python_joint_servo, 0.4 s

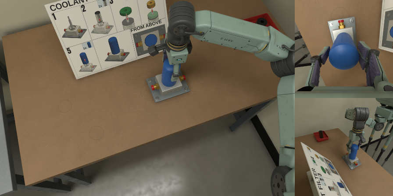R joints 15 107 -74 88 -73 106 -14, 670 272 143, 0 0 -100, 100 3 0, 69. Torso joints 604. Base. Camera 260 433 883, 38 -7 -92, -16 -99 1
arm.servo_j([0.265, 1.874, -1.290, 1.534, -1.266, 1.850, -0.243])
arm.gripper.move(0.069)
torso.move(0.604)
base.move(0.000, 0.000, 0.000)

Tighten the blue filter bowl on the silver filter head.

arm.servo_j([0.267, 1.878, -1.293, 1.536, -1.263, 1.845, -1.174])
